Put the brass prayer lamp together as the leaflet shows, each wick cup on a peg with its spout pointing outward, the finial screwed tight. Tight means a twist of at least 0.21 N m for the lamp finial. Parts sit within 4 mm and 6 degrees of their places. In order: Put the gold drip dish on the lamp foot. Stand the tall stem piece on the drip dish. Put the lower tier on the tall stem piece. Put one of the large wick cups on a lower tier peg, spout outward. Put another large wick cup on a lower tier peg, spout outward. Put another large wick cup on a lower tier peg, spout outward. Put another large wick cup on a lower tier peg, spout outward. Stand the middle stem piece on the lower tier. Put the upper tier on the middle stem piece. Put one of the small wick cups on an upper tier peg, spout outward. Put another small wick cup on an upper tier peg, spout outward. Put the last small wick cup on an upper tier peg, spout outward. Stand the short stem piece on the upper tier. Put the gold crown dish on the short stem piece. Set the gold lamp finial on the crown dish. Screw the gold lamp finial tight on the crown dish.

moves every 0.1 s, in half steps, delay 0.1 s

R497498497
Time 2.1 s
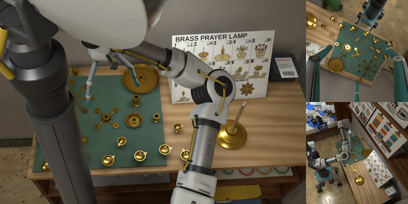C557 R465714406500600500400500503175t500404700i583548700m417548700e543681377

R497500497
Re504500499
Re506498498
R497500500e505494496
Re506490495
Re509484492
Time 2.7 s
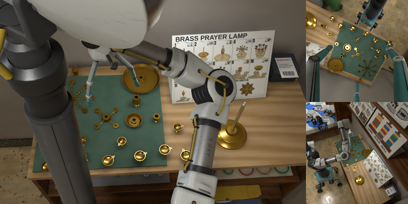C557 R465714406500600500400500503175t500404700i583548700m417548700e543681376

Re511480491
Re511478491
Re511478491
Re511478491
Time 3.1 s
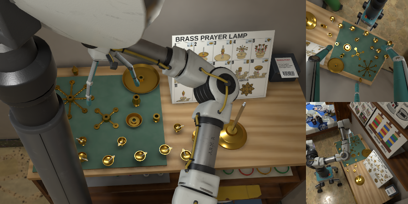C557 R465715406500600500400500503175t500404700i583548700m417548700e544677375

Re511476491
Re512476493
R499498496e512476493
Re511476494
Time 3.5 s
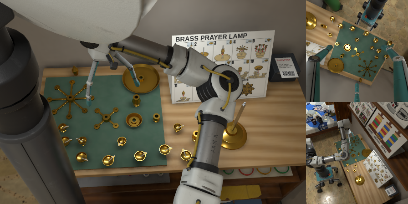C557 R465715406500600500400500503175t500404700i583548700m417548700e545673374

hold
Re507482497
R496498498
Re503486497
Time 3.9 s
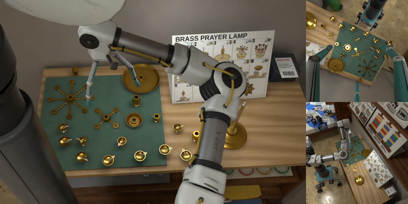C557 R466715406500600500400500503175t500404700i583548700m417548700e546670373

R497496497
hold
hold
hold
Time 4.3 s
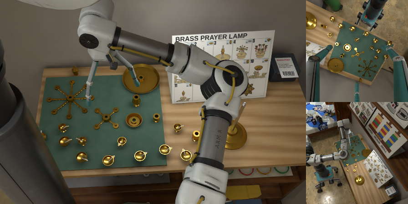C557 R465714406500600500400500503175t500404700i583548700m417548700e547668372

hold
B500501501
B503509504
B506523509
B510539515
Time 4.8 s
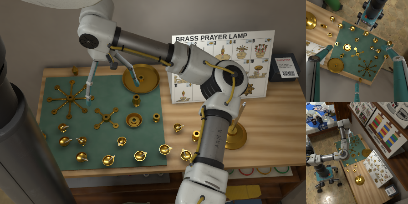C557 R465714406499600500400499502175t500404700i583548700m417548700e545668373

B513551521
B515558524
B515558524
B514553522
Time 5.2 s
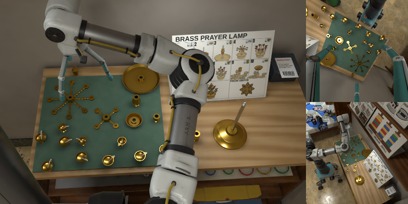C557 R438715411500600500400500497175t500404700i583548700m417548700e518668383

B512542519
B508528513
B504512507
hold
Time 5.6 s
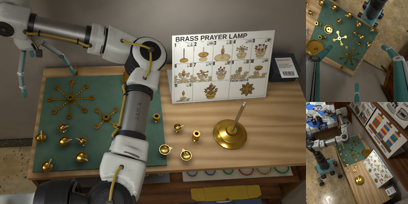C557 R410715414501600500400501492175t500404700i583548700m417548700e497668390

hold
hold
hold
hold
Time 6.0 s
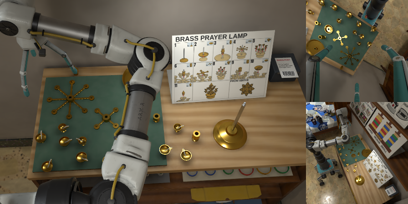C557 R413714415499600500400499491175t500404700i583548700m417548700e498668390

hold
hold
hold
hold
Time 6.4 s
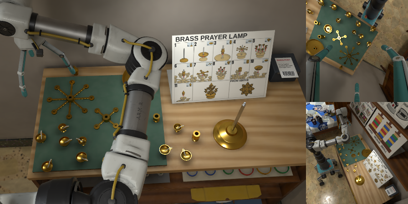C557 R411714414500600500400500491175t500404700i583548700m417548700e496668391

hold
R512506496t500505500i496498500m504498500e517494496 B500500500
R527514496t500510500i491495500m509495500e540480488
R560530498t500512500i490494500m510494500e575472478
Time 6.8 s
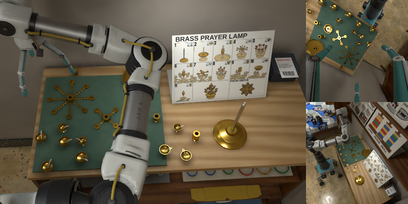C557 R412715414500600500400500491175t500405700i582547700m418547700e496668390

R588544498t500511500i491494500m509494500e598484472
R611558503500498503500t500511500i491495500m510494500e617512467
R620568508498498504500t500511500i490495500m510495500
R622572520499496506500t500511500i490495500m510495500
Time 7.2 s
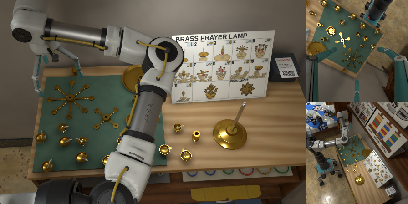C557 R423721415500600500400500491146t500421700i569540700m431539700e509665387

R620574527t500511500i490494500m510495500
R616576538501498504500t500511500i491494500m509494500
R610576547500498503500t500511500i490494500m510494500
R605578556498498504500t500511500i490494500m510494500e571548460
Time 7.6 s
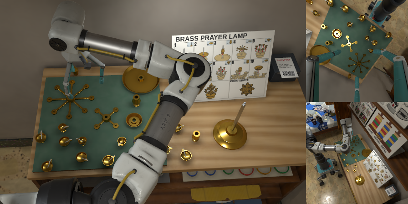C557 R442733419496600500401496490116t500436700i556532700m444533700e527673381

R599578564498496504500t500511500i490494500m510494500e555542466
R595578572501496504500t500511500i490494500m510494500e541538472
R588578580501496504500t500512500i490494500m510494500e528548480
R583578587t500512500i490494500m510494500
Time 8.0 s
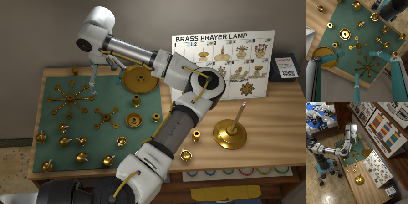C557 R458745429494600498401493488087t500450700i544525700m456525700e536680375

R578580593501498504500t500512500i489494500m511494500
R575576599t500512500i489494500m511494500
R569574598503498503500t500506500i490495500m509495500
R569574598t500505500i495497500
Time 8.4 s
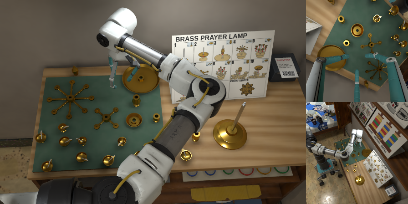C557 R471758443491600498401491487056t500466700i531518700m470517700e537688375

R568574599t500504499i496498499m504498499
R565574596503500500500t500511498i490494497m510494497
R560570590t500501500i499500500m501500500
R549562573i502501501m498501501
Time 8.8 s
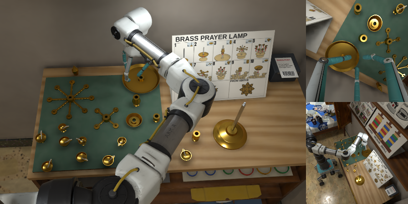C557 R482770460490599498402489486039t500474699i522513699m478513699e531693378

R537552555
R524540532
R514528517502500499500
R505520506
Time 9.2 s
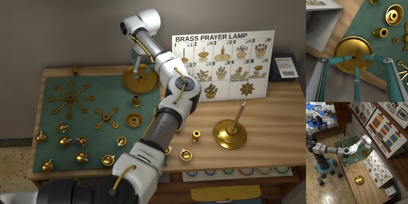C557 R489780470489599498402489486043t500472700i524514700m476514700e522697382

R501512502
R497506500
hold
R497498497
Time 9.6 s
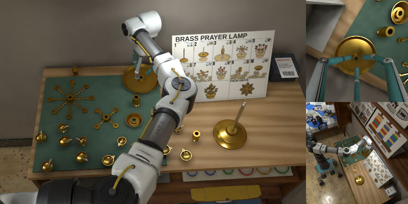C557 R490783472490599498402489486043t500472700i524514700m476514700e520699383

hold
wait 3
R498494494
R497492493
hold
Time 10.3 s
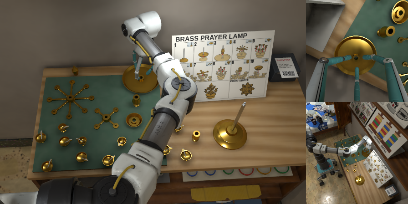C557 R490783471490599498402490486043t500472700i524514700m476514700e520699383

R496494495
hold
hold
R497510500
R498522501e482506507
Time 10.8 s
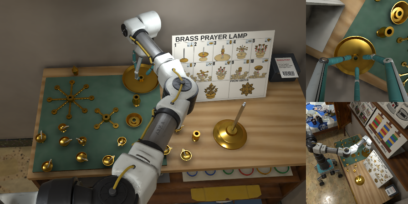C557 R490782471490599498402490486043t500472700i524514700m476514700e521699383

R498538501
R500542500t500503500i497498500m503498500
R499536498t500509500i493496500m507496500
R499526496t500512500i489494500m511494500
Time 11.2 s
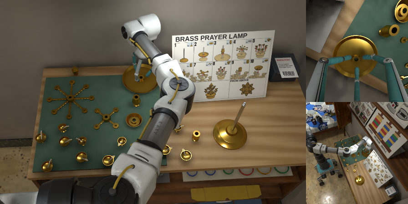C557 R490787472490599498402490486042t500473700i524514700m476514700e519700384

R497514497t500504499i495497499m505497499
Rt500508497i489494496m511494496
Rt500513495i484491493m517490493
Rt500516495i481490493m520489492
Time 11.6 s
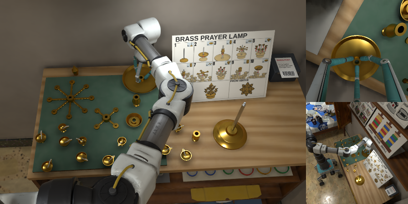C557 R490791472490599498402490486023t500481699i515509699m484509699e518702384

Ri482490493
hold
Rm519488492
R497496497
R497492497
R497484497
R497472497
R497458497
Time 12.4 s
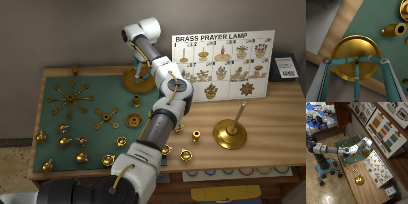C557 R490791472490599498402490486021t500483698i514508698m485509699e518702384

R500452497
R499452496
R499464496
hold
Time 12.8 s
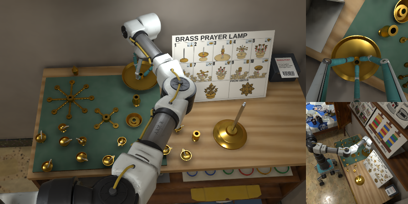C557 R490785472490599498402490486021t500483698i514508698m485509699e520699383

hold
hold
hold
R498480494
R498462488
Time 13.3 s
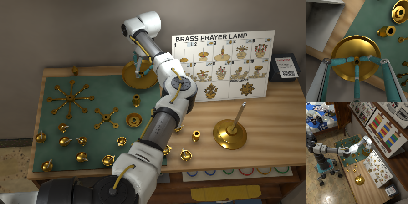C557 R490783472490599498402490486021t500483698i514508698m485509699e520698383

R502434468
R507414442i482492493e570462469
R512406413500502500500e598462446
R516412389500506500500e611460430
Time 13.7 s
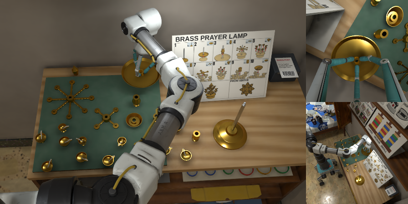C557 R490776468490599499402490486021t500483698i514508698m485509699e526695381

R520424376498508501500
R530430372498508501500
R546434375498508501500
R562432386498510501500
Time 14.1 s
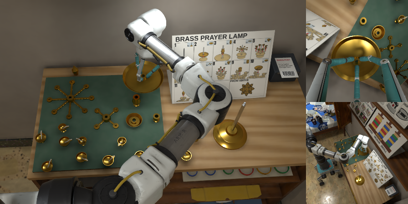C557 R494764451490599499401490489021t500483698i514508698m485509699e544690369

R580432399498510501500
R593430409498510501500
R603432421497510500500
R610432429497510500500
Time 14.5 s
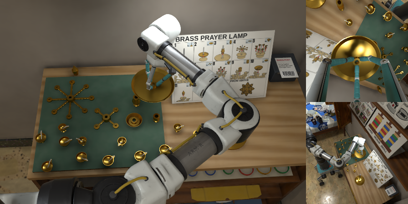C557 R505754434489599500401489494021t500483698i514508698m485509699e558686354

R613432436497510500500
R618432443500510500500
R621434446500508500500
R622434450500506500500
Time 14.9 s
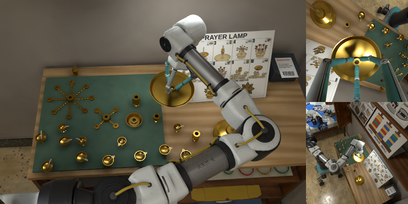C557 R523744424489599500401489500021t500483698i514508698m485509699e567683340

R617436454
R611440459
R595450464499502498500t500513496m520487492
R574458471
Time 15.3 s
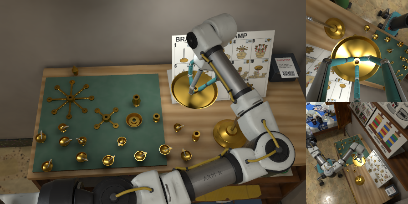C557 R542735417489599501401489502021t500483698i514508698m485509699e572682329

R550468480
R534476485
R520482489
R512488493
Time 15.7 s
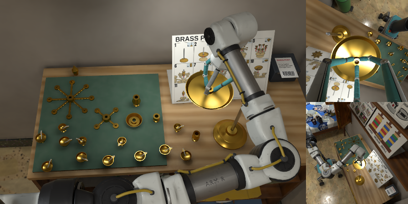C557 R553730414489599501401489503021t500483698i514508698m484509699e573681325

hold
hold
R497494497
hold
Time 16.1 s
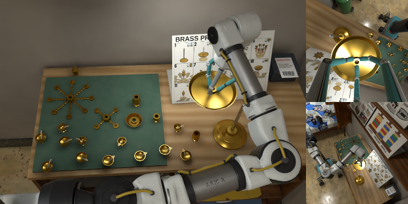C557 R555729413489599500401489503021t500483698i514508698m484509699e573681324

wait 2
R514492491
R536492487
R571490476
R600488468
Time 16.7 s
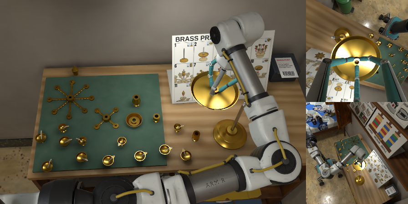C557 R558729412489599500401489503021t500483698i514508698m484509699e573681323

R621492461
R623496462i482493494m520487491
R604508467
R575518475
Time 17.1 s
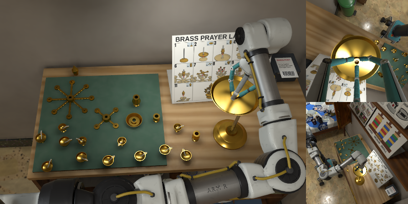C557 R576728407489599500401489503021t500483698i514508698m484508699e575681318

R541524484
R518524490
R503522495
R497520497
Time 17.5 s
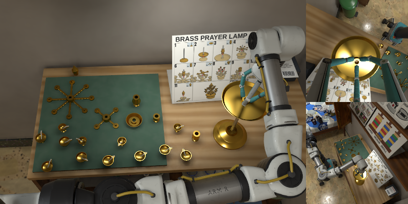C557 R584733405489599500401489503021t500483698i513508698m484508699e575681316

R497522497
R497524497
R497532497
R497542497
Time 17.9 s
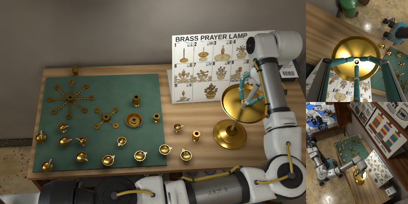C557 R584737405489599500401489503021t500483698i513508698m484508699e575682315

R497560497
R497572497t499513496i484492494m521488491
R497578497500500503500
R499580496501500507500
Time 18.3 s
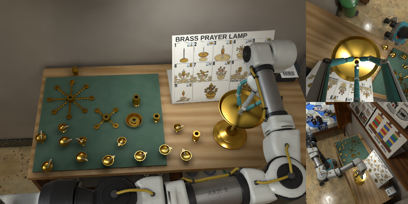C557 R584748405489599500401489503021t500483698i513508698m484508699e576682313

R500574497500500510500t499513496m522488491
R502570496502500512500
R502564499503500516500
R503560497502500522500
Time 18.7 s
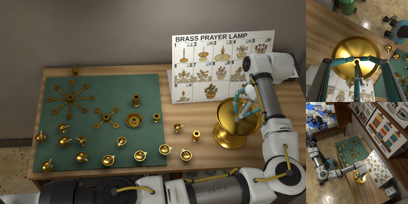C557 R584760405484599500401484503021t500483698i514508699m484509699e576683314

R503560497502500524500
R503560497502500524500
R500562497
R497564497
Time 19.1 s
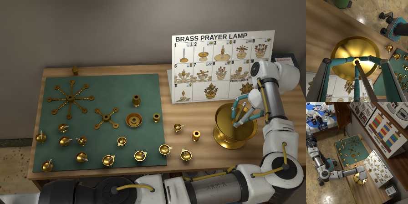C557 R584770405472596501404472503021t500483698i514508699m484509699e575685317

R497560497t499512497i483493494
R495554497e496508527
R496540498e495504522
R496526498
